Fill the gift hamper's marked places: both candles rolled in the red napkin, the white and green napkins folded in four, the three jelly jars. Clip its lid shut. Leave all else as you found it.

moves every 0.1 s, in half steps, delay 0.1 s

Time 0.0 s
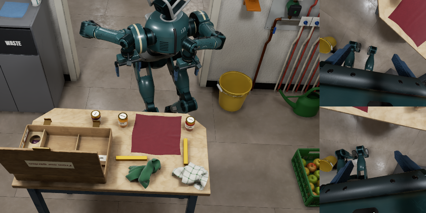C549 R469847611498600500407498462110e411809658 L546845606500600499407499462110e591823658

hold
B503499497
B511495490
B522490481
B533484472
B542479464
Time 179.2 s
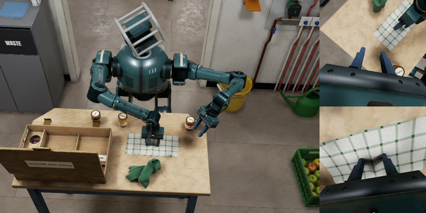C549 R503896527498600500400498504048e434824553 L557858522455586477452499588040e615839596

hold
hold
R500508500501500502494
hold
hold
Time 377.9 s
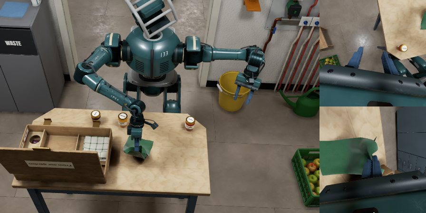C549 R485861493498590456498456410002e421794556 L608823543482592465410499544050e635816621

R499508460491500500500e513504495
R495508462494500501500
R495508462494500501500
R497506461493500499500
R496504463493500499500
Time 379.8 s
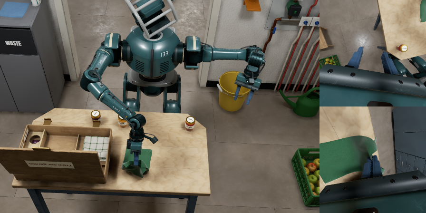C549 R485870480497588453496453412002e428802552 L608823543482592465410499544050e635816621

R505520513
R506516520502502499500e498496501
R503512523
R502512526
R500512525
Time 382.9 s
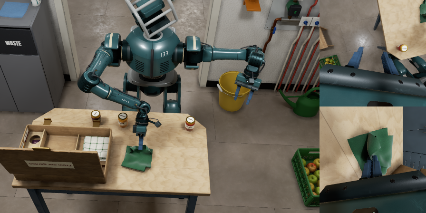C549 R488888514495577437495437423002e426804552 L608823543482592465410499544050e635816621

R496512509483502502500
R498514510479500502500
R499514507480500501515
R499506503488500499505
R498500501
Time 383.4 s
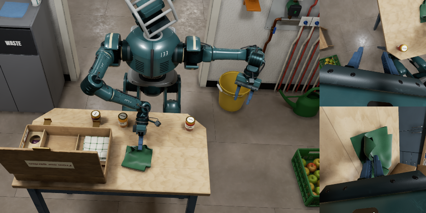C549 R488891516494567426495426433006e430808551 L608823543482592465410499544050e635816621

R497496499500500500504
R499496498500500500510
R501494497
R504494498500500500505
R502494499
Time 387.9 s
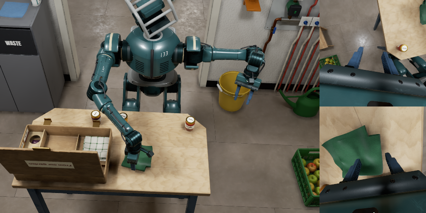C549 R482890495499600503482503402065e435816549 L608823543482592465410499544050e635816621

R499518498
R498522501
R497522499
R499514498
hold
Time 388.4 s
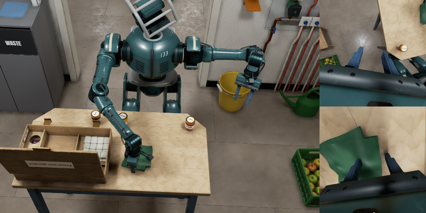C549 R482895494500600503481503402062e436820549 L608823543482592465410499544050e635816621

hold
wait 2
R500502500
R498506501
R498508501
R500508500
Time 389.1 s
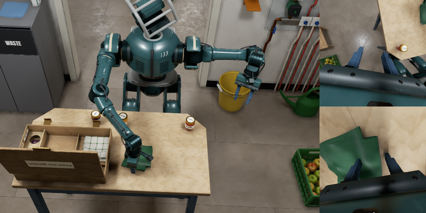C549 R482896494500600503481503402062e436821549 L608823543482592465410499544050e635816621

R502508499
R503510501502500499495
R502510504502500499500
R503508510502500499494
R504508512
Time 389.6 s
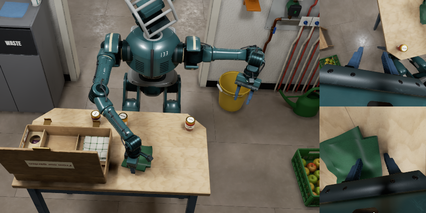C549 R482896494500600502480502402053e436821549 L608823543482592465410499544050e635816621

R504508512504500500494
R502508512
R501508511502500499494
R502510512
R501508511503500501495
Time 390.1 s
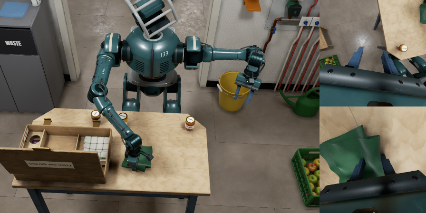C549 R482896496500600502480502402041e435821549 L608823543482592465410499544050e635816621

R503508510
R502508508502498499494
R501510511
R499508507500500500495
R500508509
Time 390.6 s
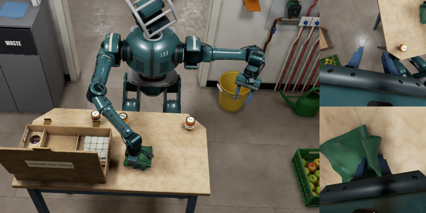C549 R483896498500600503481503402027e434820549 L608823543482592465410499544050e635816621

R499510507501500502494
R499508507
R498508505500500500495
R499510507
R499510507500500500494
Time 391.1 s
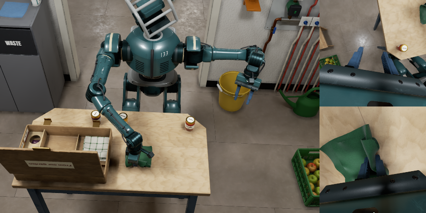C549 R483896499500600503481503402016e433820550 L608823543482592465410499544050e635816621

R499508507
R499508507501500502497
R500508509
R500510509
R500510509
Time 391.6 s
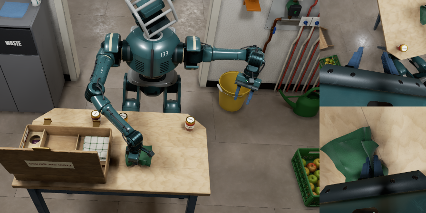C549 R483896500500600503481503402007e432819550 L608823543482592465410499544050e635816621

R500508509
hold
hold
R500510504
hold
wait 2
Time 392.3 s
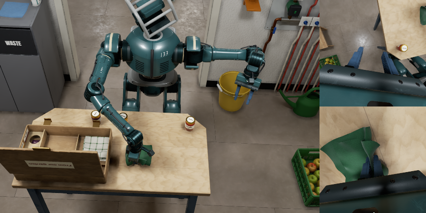C549 R484896501500600502481502402007e431819550 L608823543482592465410499544050e635816621

hold
hold
R499496503
R498492505
R500484504502500499495
R500478504
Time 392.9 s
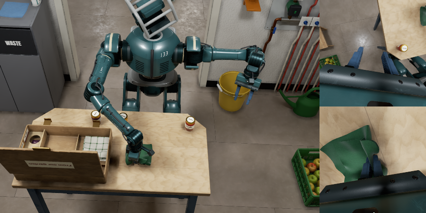C549 R483895502500600503481503402006e430818550 L608823543482592466410499544050e635816621

R500472504500498500500
R501472506
R502468508500496500500
R500466509
R500466509503498501500
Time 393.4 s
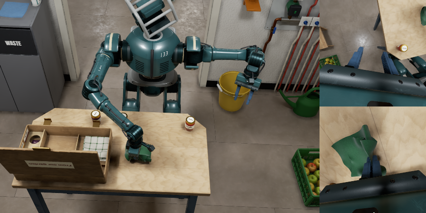C549 R484888504500600503483503402002e429815550 L608823543482592465410499544050e635816621

R502470508503498501500
R501482506500498500500
R499494503
hold
hold
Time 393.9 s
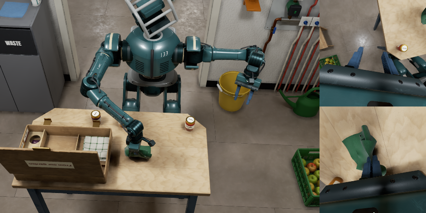C549 R484882505500600504484504401002e427812551 L608823543482592465410499544050e635816621

hold
R502516495500502500500e508504498
R501532488500504500500e512510498
R500538487500504500500
R500534487498504501500
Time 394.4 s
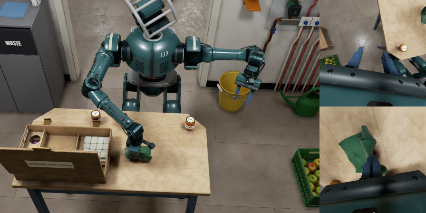C549 R484886504500600504482504402002e429813550 L608823543482592465410499544050e635816620

R501528488
R500522491
R501520493
R501518493500500500514
R498512492500500500508
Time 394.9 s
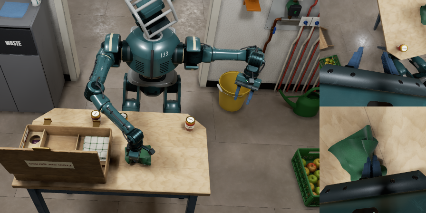C549 R484893501499600504481503402003e431817550 L608823543482592465410499544050e635816620

R497504490500500500514
R497500490
R499500489500500500519
R498498488
R499496489500500500513
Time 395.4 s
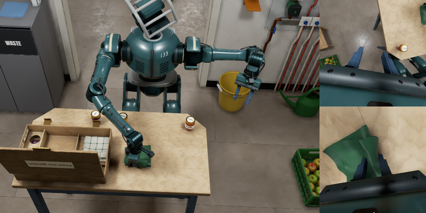C549 R483894498499600504481504402032e433819549 L608823543482592465410499544050e635816620

R500486491
R502474492500498500514
R502466490
R501468493500498500512
R504480498499498498500
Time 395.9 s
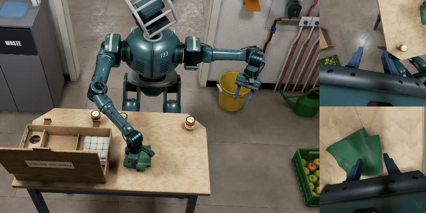C549 R483887496499600504482504402063e435817549 L608823543482592465410499544050e635816620

R504492503500498500511
R502498504500498500500
R502498504500498500511
R500498504
R500498504
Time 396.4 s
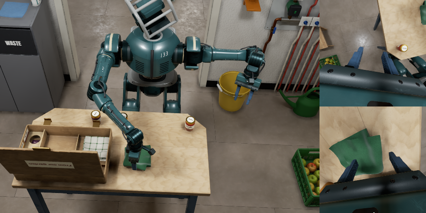C549 R484886496500600504484503401084e435816549 L608823543482592465410499544050e635816620

hold
hold
R504516503500498500500
R505532504e504510500
R505540504e506512499
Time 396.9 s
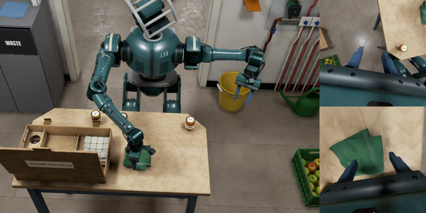C549 R485888497500600504485503401084e434817549 L608823543482592465410499544050e635816620

R504536503
R503524501
hold
R500500500
hold
hold
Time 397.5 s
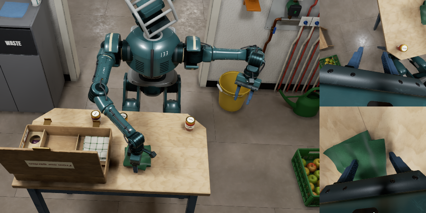C549 R485894498500600503485503401084e436820549 L608823543482592465410499544050e635816621

R500504500
R500506500
R500508500
R500508500
R500508500
R500508500498500501494
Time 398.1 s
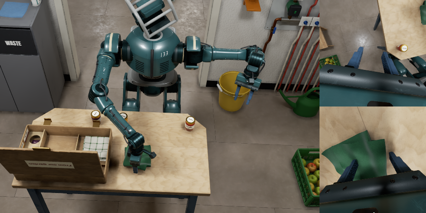C549 R485896498500600504485503401084e436821549 L608823543482592465410499544050e635816621

R500508504
R502508508502500499490
R502506512
R503506514504500500494
R502508512
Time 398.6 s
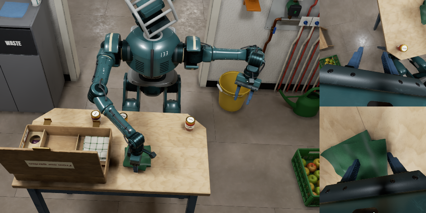C549 R485896498500600502484501401072e435820549 L608823543482592465410499544050e635816621

R502508512503500501492
R501508515
R501508515504498498494
R502508512
R502508512503500501493
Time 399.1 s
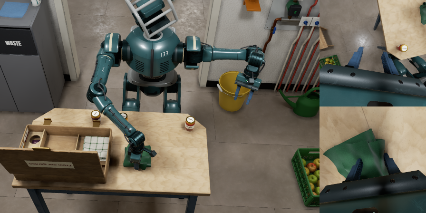C549 R486896500500600502485502401054e433820549 L608823543482592465410499544050e635816621

R503510514
R501508511503500501494
R501508511
R500508509502500499493
R501508511
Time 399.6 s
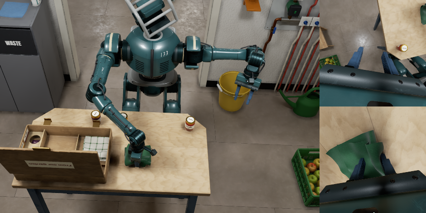C549 R486896502499600503484502401038e433820550 L608823543482592465410499544050e635816621

R500508509500500500494
R501508511
R499508507500500500494
R502508508
R502510508500500500493
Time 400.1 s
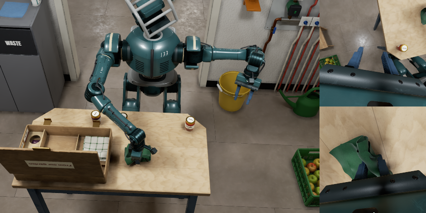C549 R486896504500600503484503401024e431819550 L608823543482592465410499544050e635816621

R500508509
R501508511503500501493
R500508509
R501508511500498500493
R501508511
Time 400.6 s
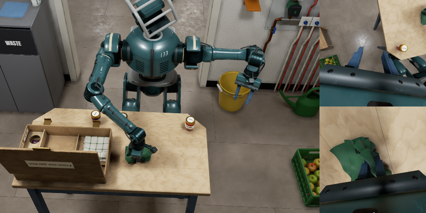C549 R487896506500600503484503401013e430819550 L608823543482592465410499544050e635816621

R501510511502500499494
R500508509503500501494
R503508510501500502494
R502508508
hold
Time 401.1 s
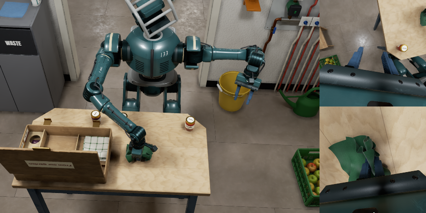C549 R487896507500600503485502401010e430819550 L608823543482592465410499544050e635816621

hold
hold
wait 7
R498486505
R499472512
R500462513502500499500
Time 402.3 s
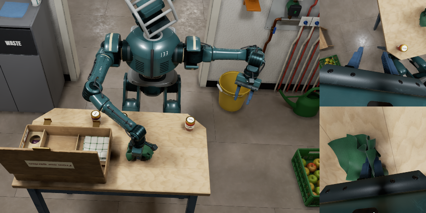C549 R487894508499600503485502401009e429818550 L608823543482592465410499544050e635816621

R499460514
R499456512
R501454511
R499452507
R497450504e496468505
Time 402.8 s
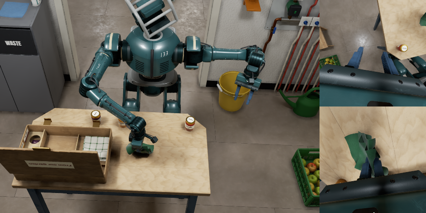C549 R487883512500600503485503401009e425812551 L608823543482592465410499544050e635816621

R495450503500498500500
R494452506
R494454506502498499500
R494454501502498499500
R496456500501498502500
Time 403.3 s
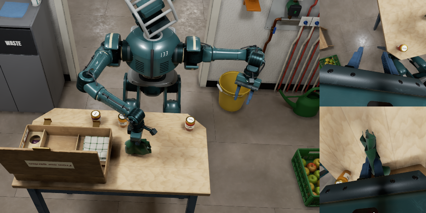C549 R485869513500600504486504401009e423805553 L608823543482592465410499544050e635816621

R496456502500498500500
R499472503500498500500
hold
hold
hold
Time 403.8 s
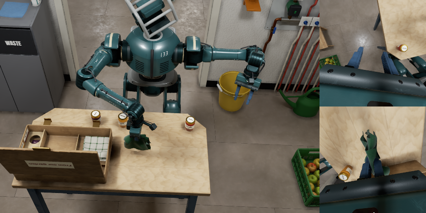C549 R485862513500600504488504401009e422801554 L608823543482592465410499544050e635816621

hold
hold
hold
hold
hold
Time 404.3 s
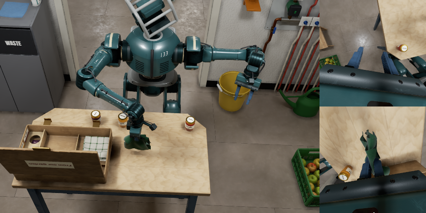C549 R485862513500600504488504401009e422801554 L608823543482592465410499544050e635816621

hold
hold
R498498501
R489482501e492484506
R483464502
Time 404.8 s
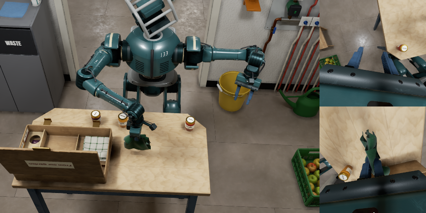C549 R484862513500600504488504401009e422801554 L608823543482592465410499544050e635816621

R480456504502500499500
R480456504
R479456502
R479458502
R479460502
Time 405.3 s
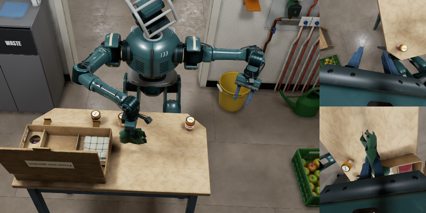C549 R479850514500600504488504401009e418796556 L608823543482592465410499544050e635816621

R479462502
R467472506503500501500e478484514
R453482509e465490519
R446488508e459496522
R446492506e461500521
